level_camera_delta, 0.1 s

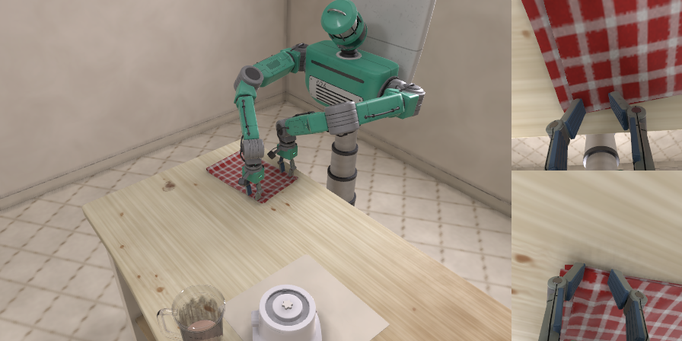R -33 1104 1387, -2 100 2, -74 -3 68, 34. L 108 1105 1542, 0 100 1, -73 0 68, 34. Base. Camera 2040, -1 58 81, 100 2 0

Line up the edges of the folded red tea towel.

R501511500500500500500 L500509500500500500500 B500500500
